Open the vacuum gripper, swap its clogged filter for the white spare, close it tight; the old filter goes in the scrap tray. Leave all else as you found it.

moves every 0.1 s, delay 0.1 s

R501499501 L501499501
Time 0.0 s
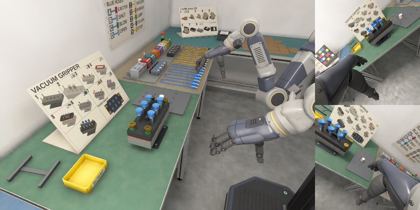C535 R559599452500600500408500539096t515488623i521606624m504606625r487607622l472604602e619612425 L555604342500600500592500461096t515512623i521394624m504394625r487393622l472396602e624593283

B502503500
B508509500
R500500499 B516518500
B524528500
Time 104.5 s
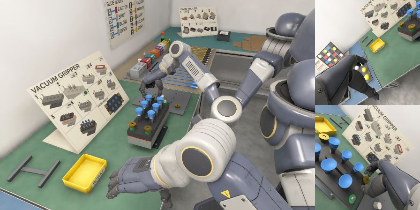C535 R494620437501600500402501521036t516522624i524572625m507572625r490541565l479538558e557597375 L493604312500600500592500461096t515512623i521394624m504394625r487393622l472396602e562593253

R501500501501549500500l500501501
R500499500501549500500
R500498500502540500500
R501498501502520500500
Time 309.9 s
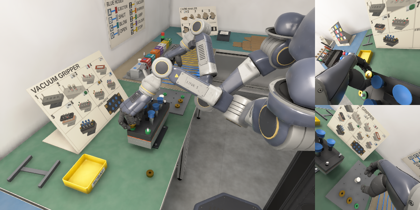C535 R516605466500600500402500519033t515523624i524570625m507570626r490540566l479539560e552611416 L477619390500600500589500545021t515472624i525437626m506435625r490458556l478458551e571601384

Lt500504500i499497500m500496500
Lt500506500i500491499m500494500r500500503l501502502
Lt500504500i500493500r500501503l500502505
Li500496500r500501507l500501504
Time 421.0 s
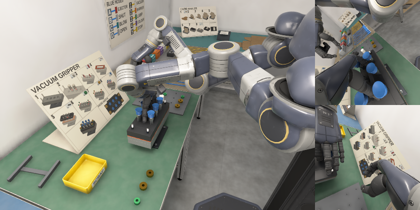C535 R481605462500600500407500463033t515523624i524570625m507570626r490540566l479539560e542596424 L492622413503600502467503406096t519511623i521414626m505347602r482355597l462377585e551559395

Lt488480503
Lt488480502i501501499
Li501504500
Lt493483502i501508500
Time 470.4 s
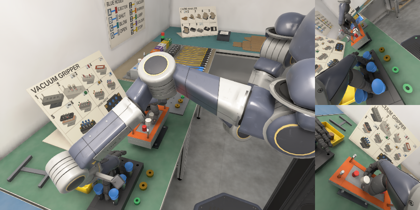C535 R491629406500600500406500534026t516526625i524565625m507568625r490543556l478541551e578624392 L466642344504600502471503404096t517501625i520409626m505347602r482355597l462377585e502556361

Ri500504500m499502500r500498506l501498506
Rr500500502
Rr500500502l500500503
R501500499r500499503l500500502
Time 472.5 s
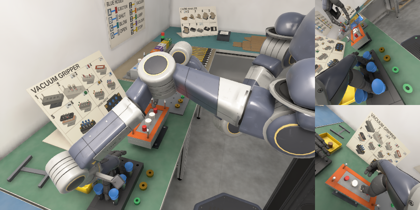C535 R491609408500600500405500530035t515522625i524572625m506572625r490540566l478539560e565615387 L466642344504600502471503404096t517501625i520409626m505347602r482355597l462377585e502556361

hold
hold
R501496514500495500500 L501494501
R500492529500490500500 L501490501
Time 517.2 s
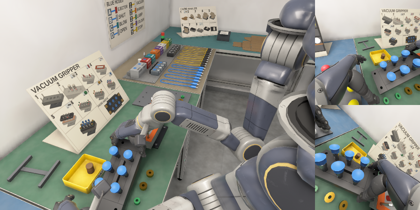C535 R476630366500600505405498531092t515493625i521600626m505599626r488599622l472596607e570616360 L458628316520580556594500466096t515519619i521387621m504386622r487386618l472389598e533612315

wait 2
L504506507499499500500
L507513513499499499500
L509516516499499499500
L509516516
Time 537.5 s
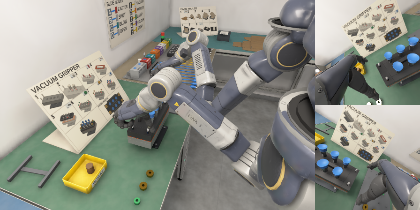C535 R507610444493599485406498533096t515488623i523602626m506606625r490540567l478539560e545607388 L482610376505599513594500466096t515512623i524394624m506394625r489460568l478461563e562601329

R509504510502500499500t500518502i501491500m500488500 L502505487499500501500t500488501i500515501m500512500e503505493
R516509519503500498500m500488500 L502508477497501501500t500488501i500513500m500511500
R519511523504500498500t499511500i500495499m500488500 L502511473497502501500t500487500i500511500m500511500
R519511523505500498500t499511500i500493499m500488500 L501512473497501502500t500488500i500512500m500512500
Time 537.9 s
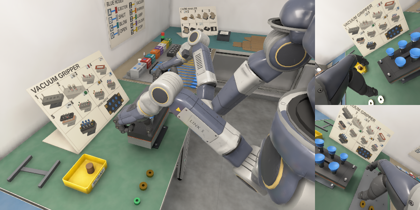C535 R511612449494599487405499533076t516503625i524593626m506596625r490540567l478539560e546607390 L483612371504599510594500465080t515501624i523409625m506404625r490460566l479461560e563604326

R519511522505500498500t500513500i500490500m500488500 L501511473496501502500t500487500i500512500m500512500
R519511522504500498500t500511500i500490500m500488500e503499509 L502511473496502501500t499488500i500512500m500512500
R519511522504500498500t500509500i500489500m500488500 L502511473497501501500t500489500i500505500m500512500
R518511522505500498500t500502500i500489500m500495500 L501511472497501501500t500491500i500505500m500507500e499511475
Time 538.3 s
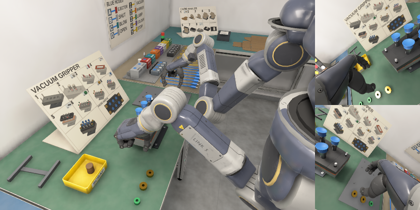C535 R519617460497600493405499533050t515517625i524583626m506580625r490540567l478539560e548607395 L483617359502600505593500463050t515486624i523423625m506419626r490460566l479461560e562610315

R519511523505500498500t500502500i500494500m500495500 L502512472496501501500t500498500i500504500m500505500
R518511522504500498500t500500499i500499500m500499500 L503513474497501501500t500497500m500503500e489515461
R515513520t501510498i499496499m500494499r500500498l501500499 L502515478t500492498i500504499m500506498r500500499l500499499e479516449
R512515517t500501500i500498500m500499500r500500499l501500500 L501516480t500498500i501500500m500501500r499500500l500499500e469512439
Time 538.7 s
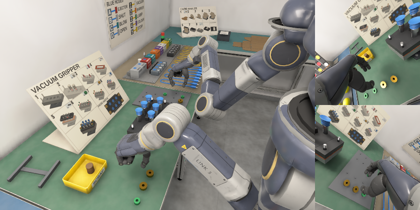C535 R527623471500600499405500532038t515521625i524574626m506573625r490540567l478539560e550607400 L484623348500600500592500461036t515479624i523429625m506427626r490460566l479461560e560616300

R511515516t501507499i500494499m500496499r500500499l501500499 L501517481i500499500
R511515516t500497501i501500500m500501500r500500501l500499500 L501517481e458496431
R512515516i500501500 L501517481e471490443
R511516515l500500501 L502519482e486489457
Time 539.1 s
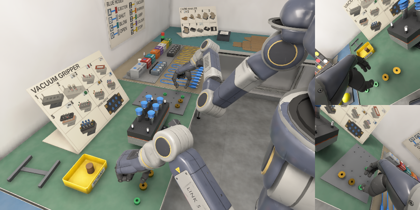C535 R532630479500600499405501532028t516526624i524569625m506569625r490540566l479539559e552606404 L484630340499600500592501461033t515477624i524429625m506429625r490460566l479460560e543619270

R506516508 L502519489
R502516501 L501518496
R501516499 L501517499
R500514499 L501516499
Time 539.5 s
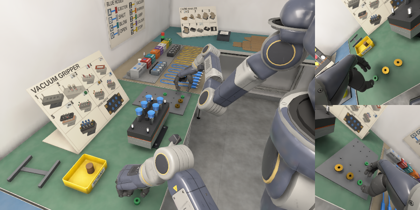C535 R535638483500600500405500532033t515523625i524571625m506571625r490540566l478539560e554607406 L484639335500600500592500461033t515477624i523429625m506429626r490460566l478460560e538614256

R501508499 L500509499
hold
hold
hold
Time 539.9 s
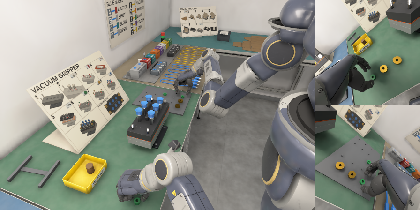C535 R535642483500600500405500532033t515523625i524571625m506571625r490540566l478539560e555608405 L484643335500600500592500461033t515477624i523429625m506429626r490460566l478460560e538614254

hold
R500499499
R499498499 L501500499
hold
R500499499
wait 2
R501507500 L501507499
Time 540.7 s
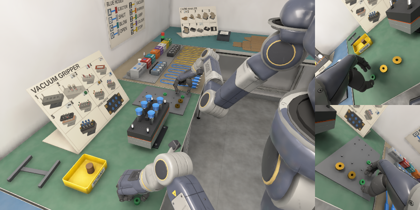C535 R535642483500600500405500532033t515523625i524571625m506571625r490540566l478539560e555608405 L484643335500600500592500461033t515477624i523429625m506429626r490460566l478460560e538613254

R502514501 L501514498
R502512500 L501512498
R501507499 L501507499
R501505499 L501505499
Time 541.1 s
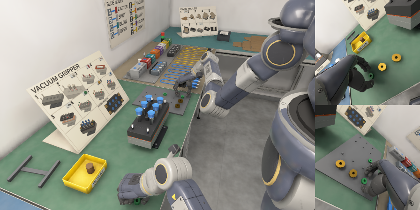C535 R535646483500600500405500532033t515523625i524571625m506571625r490540566l478539560e556609404 L485648334500600500592500461033t515477624i523429625m506429626r490460566l478460560e538613252

R501504499 L501505499
R501502499 L501503499
hold
hold
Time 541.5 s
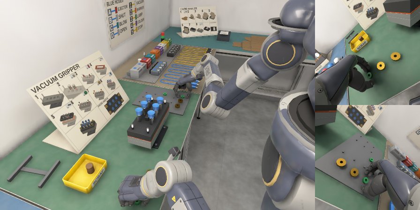C535 R535648483500600500405500532033t515523625i524571625m506571625r490540566l478539560e556609404 L485650334500600500592500461033t515477624i523429625m506429626r490460566l478460560e538612251

Rt500506500i500495500m500496500 Lt500495500i500504500m500505500
hold
Rt500506500i500495500m500496500 Lt500495500i500504500m500506500
Rt500506500i500495500m500496500 Lt500495500i500504500m500506500
Ri500495500m500496500 Lt500496500i500504500m500506500
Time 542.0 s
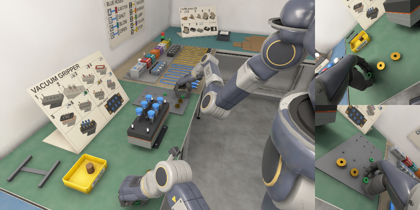C535 R535648483500600500405500532024t515528625i524566625m506567625r490540566l478539560e556609404 L485650334500600500592500461024t515473624i523433625m506434626r490460566l478460560e538612251

Rt500506499i500495500m500496500 Lt500495500i500504500m500506500
Rt500506499i500495500m500496500 Lt500495500i500504500m500506500
Rt500501500i500495500m500496500 Lt500495500i500504500m500506500
Rt500502499i500499499m500499499l500500499 Lt500500499i500505500m500500499
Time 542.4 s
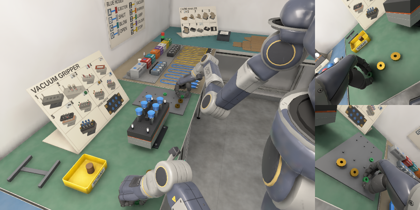C535 R535648483500600500405500532014t515533625i524561626m506563625r490540566l478539560e556609404 L485650334500600500592500461014t515469625i523438625m506441626r490460566l478460560e538612251

Rt500507498i499498499m500498499r500500498l500500498 Lt500497499i500501500m500502499
Rt501509497m500499499r500500497l501500497 Lt500492498i500501499m500504498r501500499l500500499
Ri499497499m500498499 Lt501490498m500505498r501500497l500500497
Ri500496499m500497499r500500497l501501497 Lt500492498
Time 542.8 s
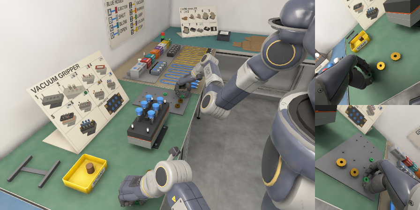C535 R535648483500600500405500532013t515534624i524560626m506562625r490540565l478539558e556609404 L485650334500600500592500461013t515468625i524439625m506442626r490460566l478460560e538612251

Rt500506499r500500497 Li499503499r500500497l501500497
Rr500500497l500500498 Lr500500497
Rr500500497l500500498 L500501500l500499498
Lr500499498l500499498
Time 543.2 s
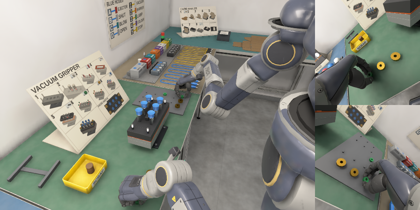C535 R535648483500600500405500532012t515534624i524560626m506562625r490540561l479540555e556609404 L485650334500600500592500461012t516467625i524439625m506442626r490460562l479460556e538612251

Lt500492498
Rt501506498r500501499l500501499 Lt500491498r499499498l500500499
Lm500505498l500500499
L500500499r500499498l500500498
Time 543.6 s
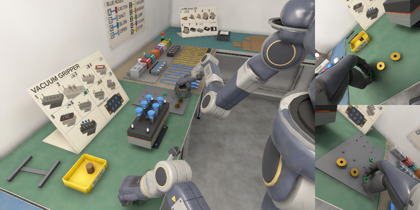C535 R535648483500600500405500532012t515534624i524560626m506562625r490540559l478541553e556609404 L485650334500600500592500461012t515468625i524439625m506442626r490459559l478459554e538612251

R500496500i499496499r500501499 L500497499
R501492500 L501493499l500499499
R501490499 L501490499
R501489498 L501490499
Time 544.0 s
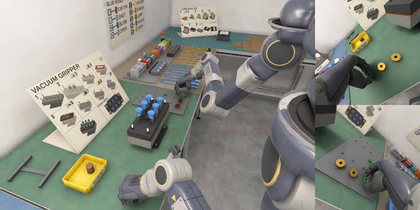C535 R535646483500600500405500532012t515534624i524560626m506562625r490541558l478541553e556609404 L485648334500600500592500461012t515467625i524439625m506442626r490458558l478459552e538613252

R501486499e494496502 L501487500
R500484499 L500484500
R500489499 L500490499
hold
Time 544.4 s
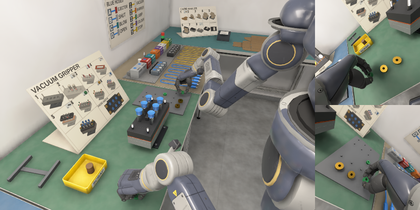C535 R535640483500600500405500532012t515534624i524560626m506562625r490541558l478541553e554607405 L484642335500600500592500461012t515467625i524439625m506442626r490458558l478458552e539614254

hold
hold
R497490492500501500500 L501498501
R493481486500502500500 L501495502
R491478483501502500500 L501491504500499500500
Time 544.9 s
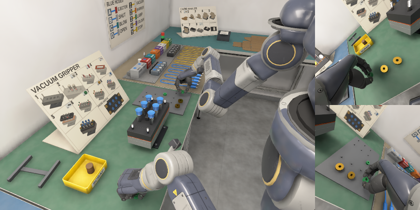C535 R535638482500600500406500533012t515534624i524560626m506562625r490541558l478541553e554607405 L485642335500600500592500461012t515467625i524439625m506442626r490458558l478458552e539614255

R491479483500502500500 L501489506500498500500
R492480483500502501500 L502486509500497500500
R492480484500503501500 L501483510500497500500
R493479484499503500500 L501480512500497500500
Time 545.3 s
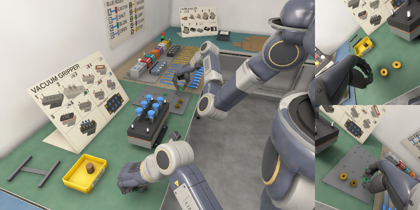C535 R530629475500600501407500536012t515534624i524560626m506562625r490541558l478541553e553609400 L485637338500600500593500464012t515467625i524439625m506442626r490458558l478458552e542617263

R492479483499502500500 L502479513500497501500
R491484480500502500500 L503479513499496501500
R489489476500503500500 L502479513499496500500e518498549
R488491474500504500500 L501479513500496500500
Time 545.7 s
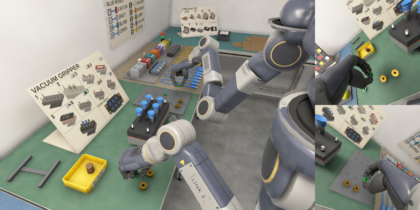C535 R527621467500600501408500540012t515534624i524560626m506562625r490541558l478541553e552609395 L485628344500600500595500469012t515467625i524439625m506442626r490458558l478458552e550620283

R488491474500504500500e501504482 L501479513500497500500
R488491474500503500500 L501480512500497500500
R488491475499503500500 L501482511500497500500e510489534
R488490475499503500500 L501485509500497501500
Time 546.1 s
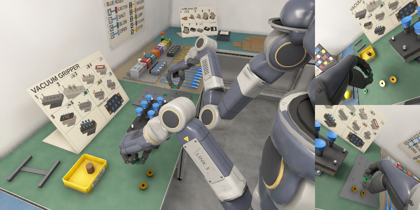C535 R521617456500600501411500545012t515534624i524560626m506562625r490541558l478541553e553612387 L485619350500600499597500474012t515467625i524439625m506442626r490458558l478458552e555617302

R488490474500504500500 L501488507
R488491474500504500500 L501491505501499500500
R488492475500503500500 L501494503
R489496477500502500500 L501497501500499500500
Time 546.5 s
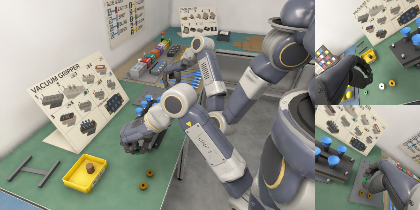C535 R515613445500600501414500550012t515534624i524560626m506562625r490541558l478541553e556613381 L486613354500600500597500477012t515467625i524439625m506442626r490458558l478458552e557613311

R490500478500502500500
R491503479499502500500
R492503481499502500500
R494504487500501500500t502506498i499496498r500501499 L500500499
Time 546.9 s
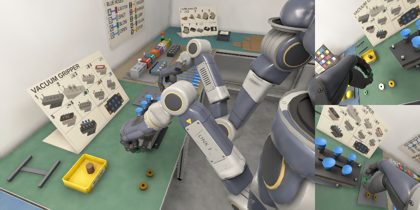C535 R510613434500600500416500554012t515534624i524560626m506562625r490541558l478541553e562615376 L486613354500600500598500478012t515467625i524439625m506442626r490458558l478458552e557613312

R497504493
R499505496
R500504496
R500502498
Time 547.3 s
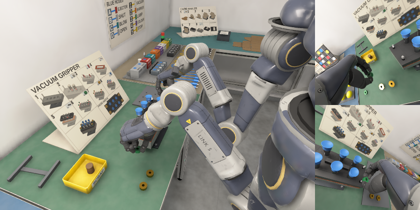C535 R508615432500600500416500554012t516534624i524560625m506562625r490542557l478541553e564616375 L486613354500600500598500478012t515467625i524439625m506442626r490458558l478458552e557613312

hold
hold
hold
R501501499
R501502499 Lt501491497i500503499
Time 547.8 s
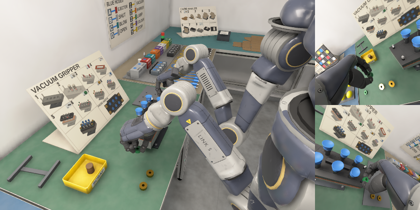C535 R508616431500600500416500554012t516534624i524560625m506562625r490542557l478541553e565616375 L485613354500600500598500478012t515467625i524439625m506442626r490458558l478458552e557613312

R501503499
R501503498
R501502498
R501502499
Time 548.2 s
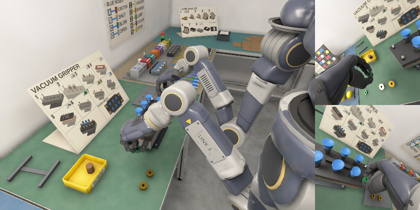C535 R508617431500600500416500554012t516534624i524560625m506562625r490542557l478541553e567617375 L486613354500600500598500478011t516467624i524439625m506442626r490458558l478458552e557613312

R501503499t500506499i499496499
R501504499
R501504499
R501504499
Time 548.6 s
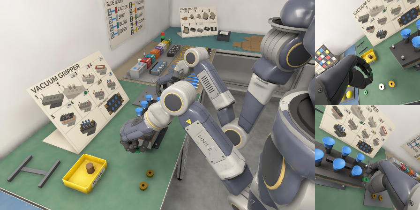C535 R509619431500600500416500554012t516534624i524560625m506562625r490542557l478541553e569617375 L486613354500600500598500478011t516467624i524439625m506442626r490458558l478458552e557613312

R501504500
R501505500
R501505499
R501504499
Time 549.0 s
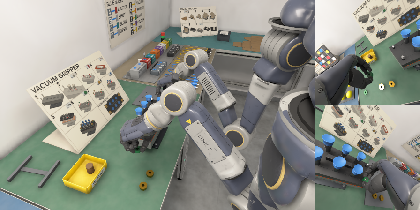C535 R509621431500600500416500554012t516534624i524560625m506562625r490542557l478541553e571618375 L486613354500600500598500478011t516467624i524439625m506442626r490458558l478458552e557613312

R501502499
hold
hold
Rt500505498i499497499
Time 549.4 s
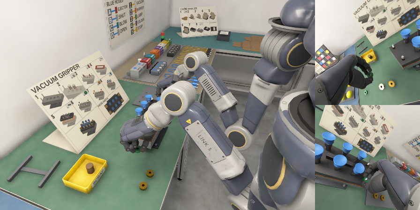C535 R509622431500600500416500554012t516534624i524560625m506562625r490542557l478541553e573618375 L486613354500600500598500478011t516467624i524439625m506442626r490458558l478458552e557613312

Rt500502500i500499500m500499500
R500500499t500499500i500501500m500501500
Rt500498500i500502500m500502500
Rt500497500i500503500m500504500
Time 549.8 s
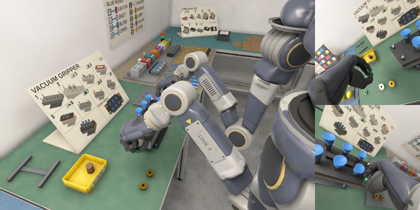C535 R509623431500600500416500554015t516532625i524561625m506563625r490542557l478541553e573618375 L486613354500600500598500478011t516467624i524439625m506442626r490458558l478458552e557613312

Rt500496500i500504500m500505500
Rt500491500i500509500m500508500r500499504l501499502 Lt499492498i499504499m500505499
Rm500505500l500499504
hold
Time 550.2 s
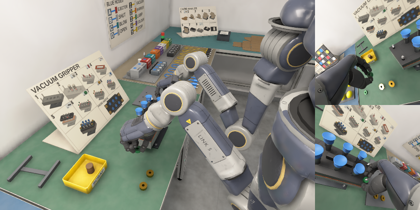C535 R509623431500600500416500554029t515526625i524568625m506570625r490541559l479540554e573618375 L486613354500600500598500478012t516467624i524439625m507441626r490458558l478458552e557613312

Rr500500502l500500503
Rr500500502
Rr500500502l500500502
Rr500500502
Rr500500502
Rl501500501
Rr500499502l501499501
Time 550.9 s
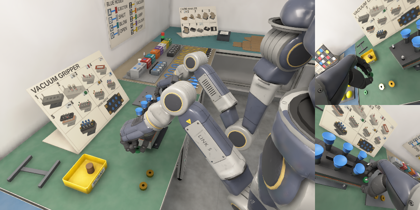C535 R509623431500600500416500554034t515522625i524571625m506571625r490541565l478540559e573618375 L486613354500600500598500478012t515467625i524440625m507442627r490458558l478458552e557613312

hold
R501498499
R501492499e490498497
R501485499
R500482499
R501484502
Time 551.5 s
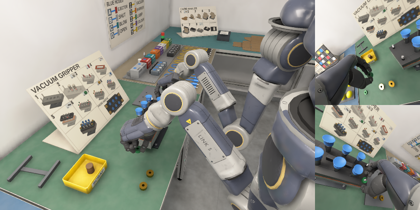C535 R509619431500600500416500554034t515522625i524571625m506571625r490540566l479539560e569617374 L486613354500600500598500478012t515467625i524440625m507442627r490458558l478458552e557613312

R503488511500498500500
R505492521500497500500
R506494526500496500500
R506495528500495500500 L501499501t501491498m499506497
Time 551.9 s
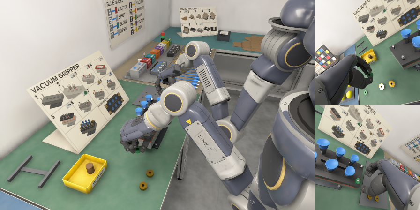C535 R510614436500600500415500552034t515522625i524571625m506571625r490540566l479539560e560614376 L486613354500600500598500478012t515467625i524440625m507442627r490458558l478458552e557613312

R504501531500496500500 L503499512500499500500
R501507534501497500500 L504498523500498500500
R501510536501497500500 L505498528500497500500e506489521
R501511535500496500500 L505498529500497500500
